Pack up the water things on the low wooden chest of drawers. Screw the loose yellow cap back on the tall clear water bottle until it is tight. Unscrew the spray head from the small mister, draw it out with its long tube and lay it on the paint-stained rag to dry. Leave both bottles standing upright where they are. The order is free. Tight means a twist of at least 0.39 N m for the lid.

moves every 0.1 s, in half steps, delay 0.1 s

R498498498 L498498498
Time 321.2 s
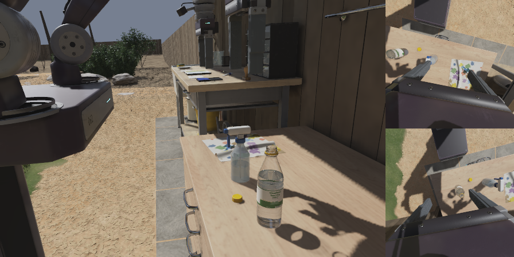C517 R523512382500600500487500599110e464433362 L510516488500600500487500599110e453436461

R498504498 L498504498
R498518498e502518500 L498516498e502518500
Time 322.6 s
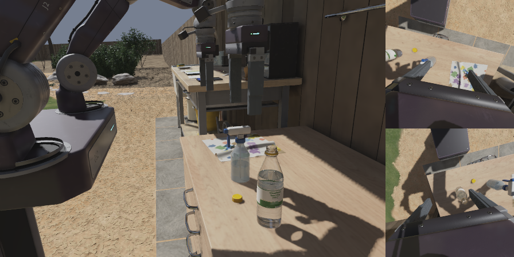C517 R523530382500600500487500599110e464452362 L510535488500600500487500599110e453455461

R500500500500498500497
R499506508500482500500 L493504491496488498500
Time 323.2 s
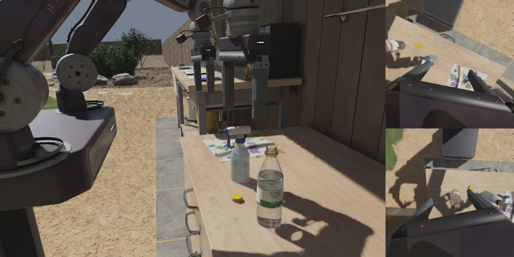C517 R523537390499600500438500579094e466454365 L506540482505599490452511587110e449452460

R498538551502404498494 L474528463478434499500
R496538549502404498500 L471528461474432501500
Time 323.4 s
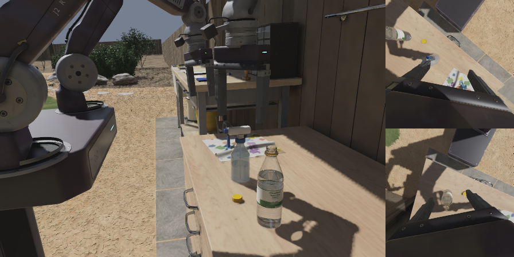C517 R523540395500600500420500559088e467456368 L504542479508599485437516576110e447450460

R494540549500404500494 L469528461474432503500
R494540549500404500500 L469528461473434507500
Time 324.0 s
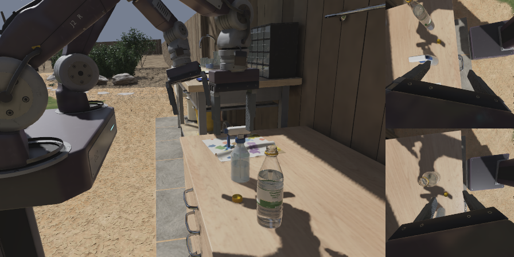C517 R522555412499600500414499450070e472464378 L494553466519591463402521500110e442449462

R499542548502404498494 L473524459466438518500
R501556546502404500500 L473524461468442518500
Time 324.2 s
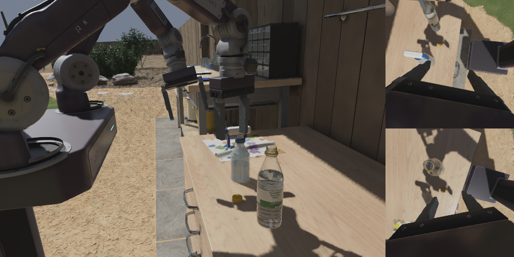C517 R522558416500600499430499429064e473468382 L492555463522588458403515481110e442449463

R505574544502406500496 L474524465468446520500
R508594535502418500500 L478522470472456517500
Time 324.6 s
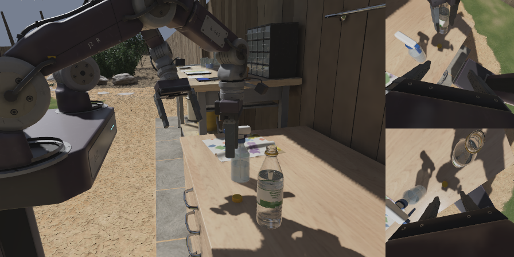C517 R523577424499600499484499401057e478482389 L488560457527582449415495448110e443451467

R515614512502454500500 L495502493494492505500
R515598510502464500500
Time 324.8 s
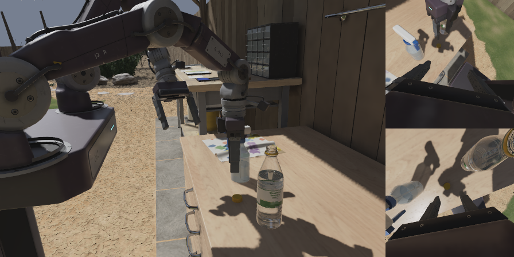C517 R525590426499600499501499400057e481492392 L487560456527581448417492445110e443451468

R513576511504474498500 L498498498
R509544507504484498500
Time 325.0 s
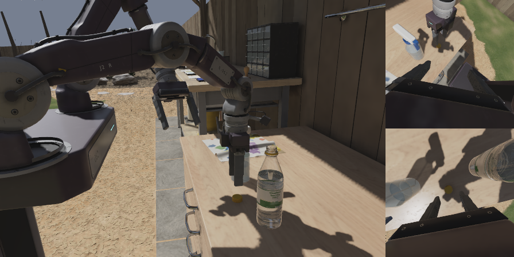C517 R526599427499600499512500401057e483501393 L487560456527581448417492445110e443451468

R504516502502494498503
hold
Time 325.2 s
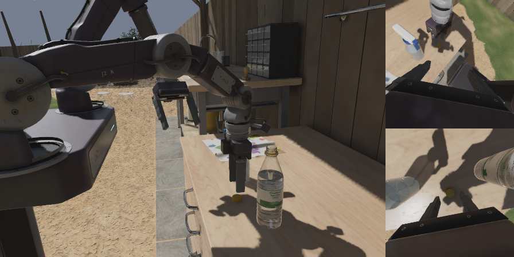C517 R527601428499600500515500401060e483503393 L487560456527581448417492445110e443451468

R498498498500502498496
hold
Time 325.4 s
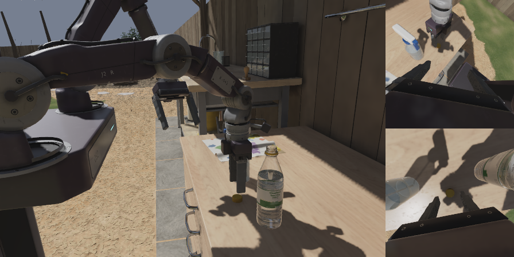C517 R527601427500600500514500401060e483503393 L487560456527581448417492445110e443451468

hold
hold
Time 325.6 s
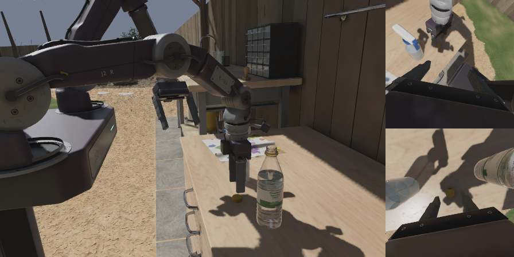C517 R527601427500600500514500401056e483503393 L487560456527581448417492445110e443451468

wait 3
R500496496 L498498496
hold
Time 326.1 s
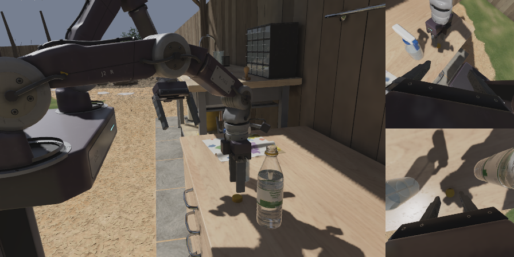C517 R527601427500600500514500401056e483502393 L487560456527581448417492445110e443451468

hold
hold
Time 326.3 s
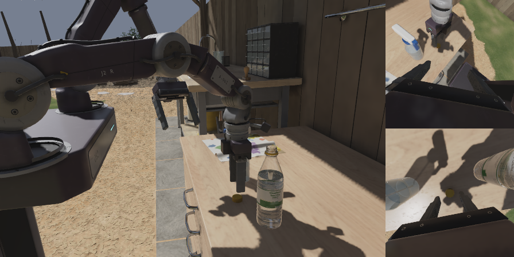C517 R527600427500600500514500401056e483502393 L487560456527581448417492445110e443451468

R498508500500500500503
R498522500500500500496
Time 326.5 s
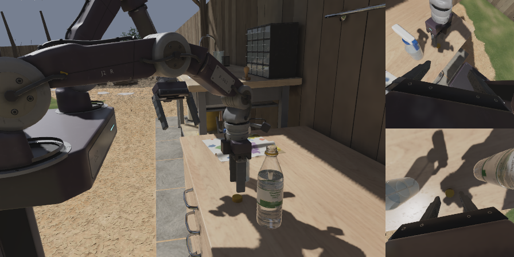C517 R527601427500600500514500401056e483503393 L487560456527581448417492445110e443451468

R498536500 L498498498
R498542498502500500491
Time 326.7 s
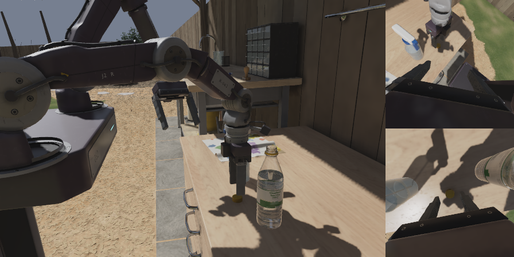C517 R527606427500600499514500401050e483506393 L487560456527581448417492445110e443451468

R498538498
R500528498
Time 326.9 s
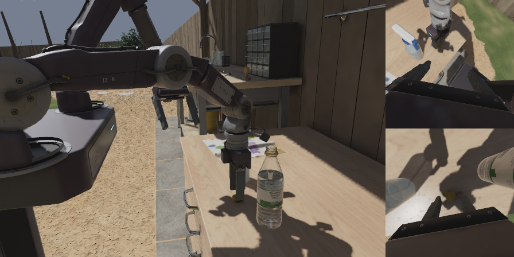C517 R527609427500600500514500401050e483510393 L487560456527581448417492445110e443451468

R500516498
R500508498
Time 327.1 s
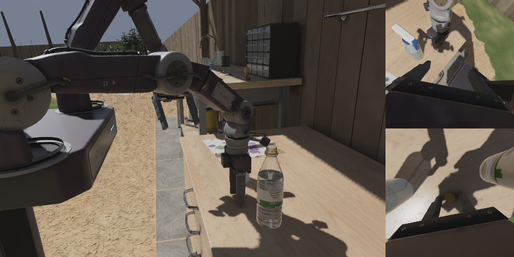C517 R527612427500600500514500401050e483512393 L487560456527581448417492445110e443451468

hold
hold
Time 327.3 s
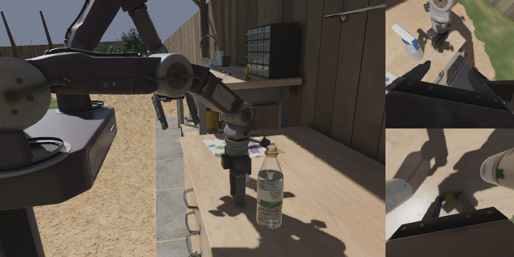C517 R527612427500600500514500401050e483512393 L487560456527581448417492445110e443451468

R498498498500500500460
R498498498500500500460
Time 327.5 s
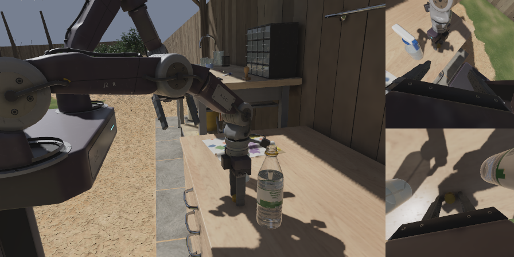C517 R527612427500600500514500401030e483512393 L487560456527581448417492445110e443451468

R498500498500500500462
hold
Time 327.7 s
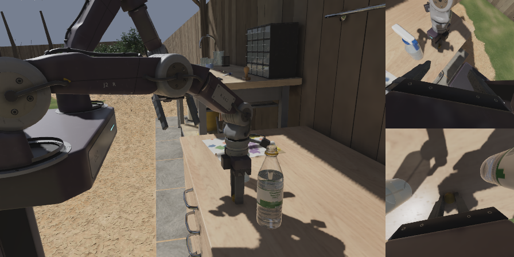C517 R527612427500600500514500401030e483512393 L487560456527581448417492445110e443451468

R500494498
R498472496
R495444493 L502498496500498498500
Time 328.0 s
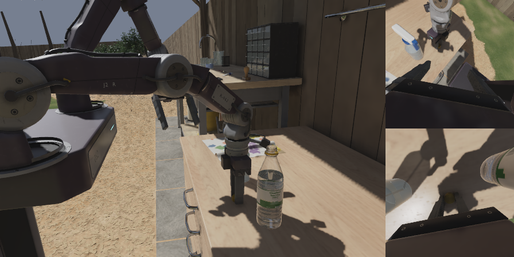C517 R527611427500600500514500401030e483510393 L487560456527581448417492445110e443451468

R493414491 L516504480497496492500
R491394489 L534512460492492487500
